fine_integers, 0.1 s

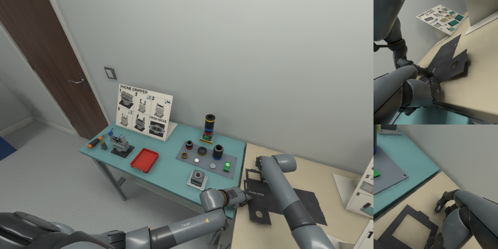R 657 -218 12, -12 -1 -99, 99 7 -12, 33, tips 17 13 110, 27 80 112, 6 44 75, -13 40 67. L 462 -117 -5, 20 -22 -95, -62 72 -30, 0, tips 35 -77 95, 29 -109 121, 6 -40 65, -13 -37 59. Base. Camera 130 26 730, 71 24 -66, 32 -95 0
65735,-21770,1246,-20808,-22421,1292,3257,1745,1297,11025,2695,8010,11162,560,4398,7472,-1311,4028,6650,46218,-11706,-474,-10466,28087,-4299,0,3532,-7710,9461,2947,-10949,12064,560,-4037,6461,-1299,-3721,5923,0,0,0

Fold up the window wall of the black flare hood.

65439,-21775,28,-20854,-22438,1235,3264,1751,1274,11030,2678,8024,11165,560,4349,7478,-1312,4030,6706,46229,-11711,-1387,-10466,28094,-4298,0,3609,-7730,9478,2953,-10953,12080,560,-4039,6451,-1292,-3716,5931,7,0,2
